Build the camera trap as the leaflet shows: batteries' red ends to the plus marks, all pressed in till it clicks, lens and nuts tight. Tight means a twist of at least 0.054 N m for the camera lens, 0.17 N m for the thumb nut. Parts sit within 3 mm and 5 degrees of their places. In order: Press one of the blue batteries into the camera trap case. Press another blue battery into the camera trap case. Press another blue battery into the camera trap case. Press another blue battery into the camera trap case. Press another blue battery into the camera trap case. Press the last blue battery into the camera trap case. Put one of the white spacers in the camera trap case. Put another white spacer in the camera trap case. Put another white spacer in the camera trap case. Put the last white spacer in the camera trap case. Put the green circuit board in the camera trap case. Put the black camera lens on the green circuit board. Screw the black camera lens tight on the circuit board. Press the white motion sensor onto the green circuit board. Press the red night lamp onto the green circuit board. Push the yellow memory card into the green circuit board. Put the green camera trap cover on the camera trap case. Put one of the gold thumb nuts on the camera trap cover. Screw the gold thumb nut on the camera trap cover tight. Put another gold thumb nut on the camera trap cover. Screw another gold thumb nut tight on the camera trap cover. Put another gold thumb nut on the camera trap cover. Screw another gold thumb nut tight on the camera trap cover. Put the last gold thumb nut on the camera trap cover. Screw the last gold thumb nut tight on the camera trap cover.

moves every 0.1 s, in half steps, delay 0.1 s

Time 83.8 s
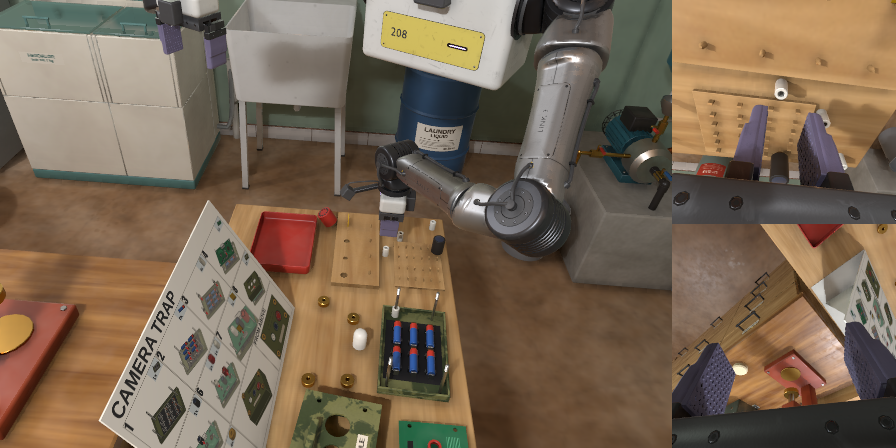C539 R438587468501600502584500445094e411576536 L536684476500600500511500599029e577619404

L500504500
L500526498
L498550496
L498556496
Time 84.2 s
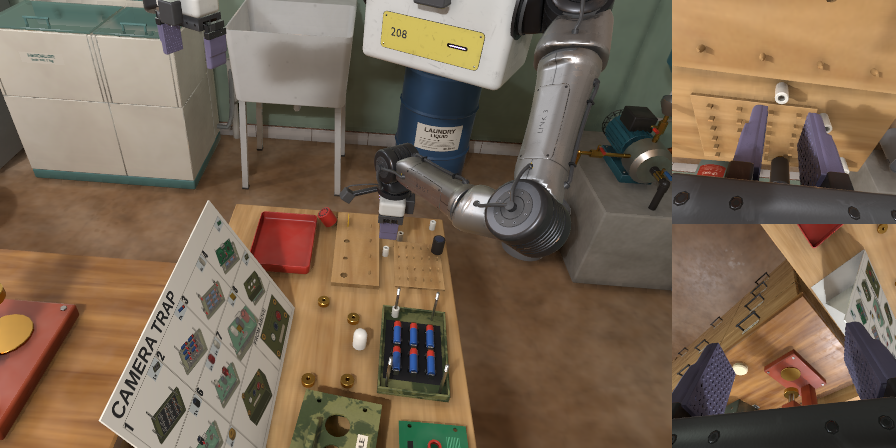C539 R438587468501600502584500445094e411576536 L535689475500600500511500599029e578621405

L500548498
L502538498
L504530498
L504518500
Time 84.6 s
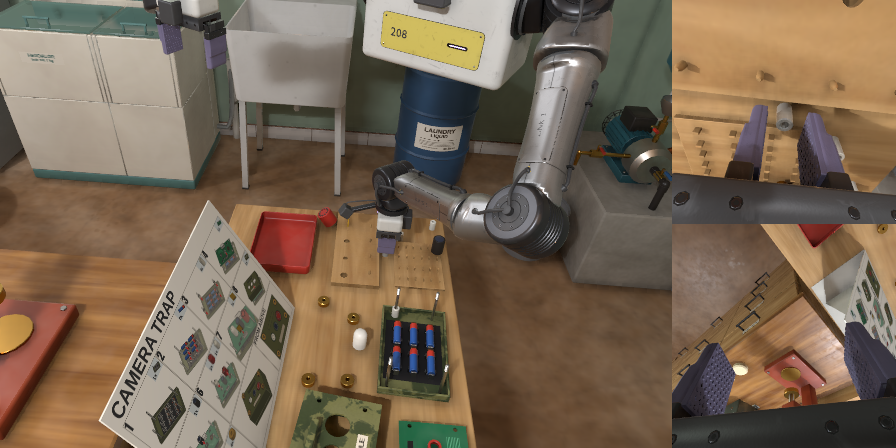C539 R438587468501600502584500445094e411576536 L536697475500600500511500599029e579624407

hold
hold
L498500498498500500479
hold
hold
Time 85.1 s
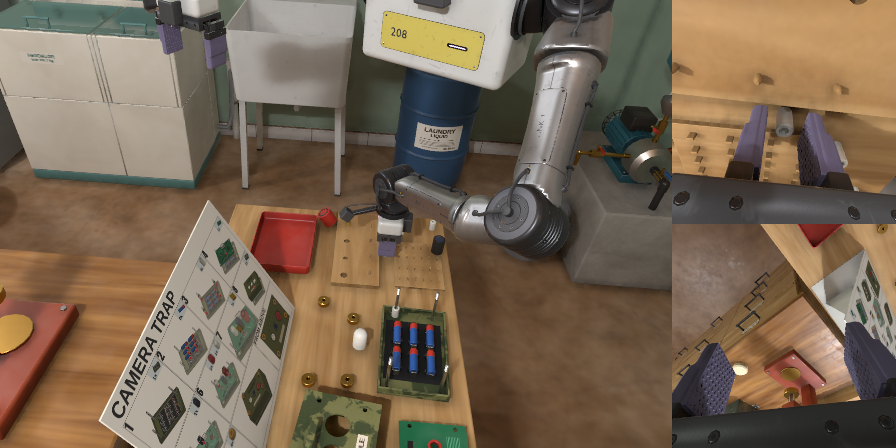C539 R438587468501600502584500445094e411576536 L536698475500600499511500599029e578624408

hold
hold
hold
hold
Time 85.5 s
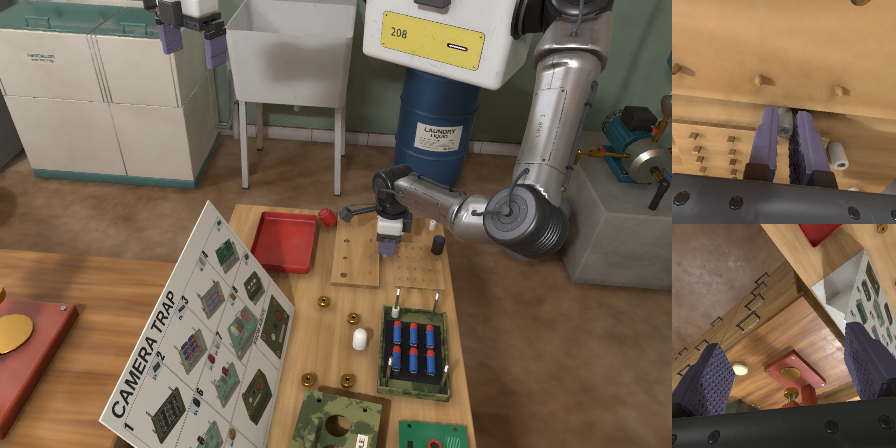C539 R438587468501600502584500445094e411576536 L536698475500600499511501599013e578624408

L500500500500500500494
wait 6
L506478485
L516456464e528470465
L530442431e553450444
L543444407
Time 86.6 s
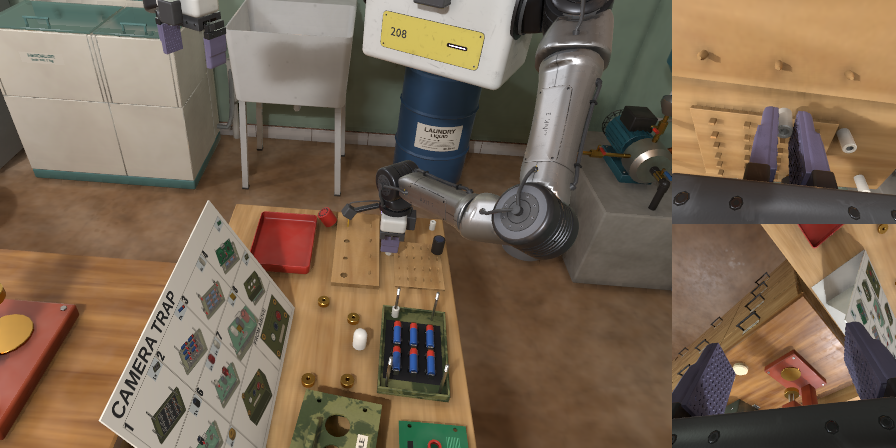C539 R438587468501600502584500445094e411576536 L539691468500600499511501599013e584618401

L545448393
L543450390
L541450390
L541450390
